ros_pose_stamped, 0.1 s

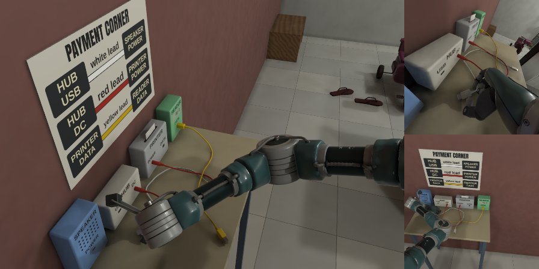R 624 -21 9, 34 5 -94, 13 -99 0, 17, tips 18 25 106, 17 69 108, 6 43 74, -10 40 66, -21 39 59. Base. Camera 286 395 702, 34 -72 -61, -90 -43 0
pose: {position: {x: 0.6241, y: -0.0214, z: 0.0093}, orientation: {x: -0.982, y: -0.065, z: -0.175, w: 0.014}}
gripper: {position: 0.0166}
thumb: {thumb_x: 0.0175, thumb_y: 0.0245, thumb_z: 0.1063}
index: {index_x: 0.0171, index_y: 0.0689, index_z: 0.1076}
middle: {middle_x: 0.0063, middle_y: 0.0433, middle_z: 0.0741}
ring: {ring_x: -0.0097, ring_y: 0.0400, ring_z: 0.0660}
little: {little_x: -0.0213, little_y: 0.0387, little_z: 0.0594}
base: {forward: 0.0000, left: 0.0000, turn_left: 0.000}

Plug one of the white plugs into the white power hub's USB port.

pose: {position: {x: 0.6209, y: -0.0267, z: 0.0337}, orientation: {x: -0.977, y: -0.121, z: -0.174, w: 0.024}}
gripper: {position: 0.0172}
thumb: {thumb_x: 0.0175, thumb_y: 0.0247, thumb_z: 0.1065}
index: {index_x: 0.0171, index_y: 0.0686, index_z: 0.1076}
middle: {middle_x: 0.0063, middle_y: 0.0433, middle_z: 0.0738}
ring: {ring_x: -0.0098, ring_y: 0.0398, ring_z: 0.0660}
little: {little_x: -0.0211, little_y: 0.0388, little_z: 0.0594}
